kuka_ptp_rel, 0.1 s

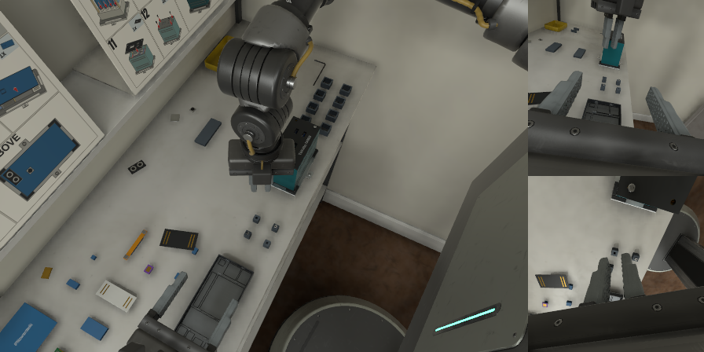R joints 92 12 -110 112 -71 -6 63, 428 -90 962, 0 0 -100, -82 -58 1, 16. L joints 51 59 -104 113 8 26 -135, 382 135 983, 12 -98 -14, -99 -12 0, 84. Torso joints 841. Base. Camera 239 205 1585, 27 -43 -86, -83 -56 2

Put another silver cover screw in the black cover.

R: PTP_REL {A1 -1.01, A2 -1.44, A3 0.16, A4 -1.37, A5 -0.21, A6 -0.54, A7 3.67}
L: PTP_REL {A1 0.00, A2 0.00, A3 0.00, A4 -0.06, A5 0.01, A6 0.07, A7 0.02}
